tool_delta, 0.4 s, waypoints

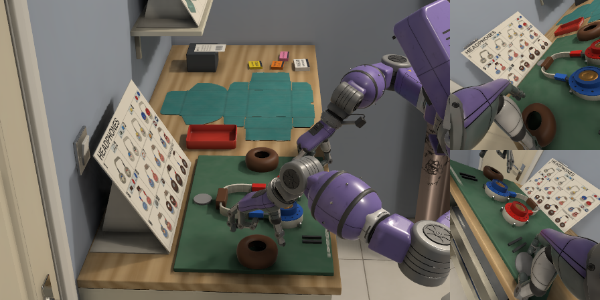R 217 979 1643, 0 100 1, -94 0 -35, 26, tips 16 19 106, 16 76 107, 6 44 68, -10 41 60. L 48 907 1251, -3 100 1, 85 3 -52, 96, tips 15 12 123, 23 -104 125, 7 -106 125, -10 -41 66. Base. Camera 988, -1 48 87, 100 3 0

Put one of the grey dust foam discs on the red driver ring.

R501500489500500500485t500503499i500496499m500500497r500501497 Lt500501501i500498500m500500500r500500500 B500500500
